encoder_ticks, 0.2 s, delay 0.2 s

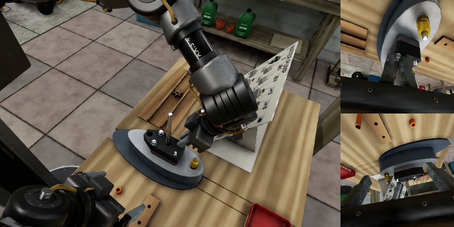R joints 61 22 -59 117 -82 -24 96, 466 -7 992, 17 56 -81, -96 29 0, 110. L joints 98 2 -143 56 -67 58 -41, 552 200 946, -47 -1 -88, 2 -100 1, 12. Torso joints 795. Base. Camera 602 -128 1468, -18 61 -77, 94 34 5
2741,2295,1378,3378,1118,1779,3138,110,3160,2074,416,2683,1283,2705,1579,12,795,0,0,2048

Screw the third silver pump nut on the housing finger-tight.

2742,2293,1377,3378,1117,1778,3139,110,3162,2009,362,2674,1250,2688,1374,0,795,0,0,2048
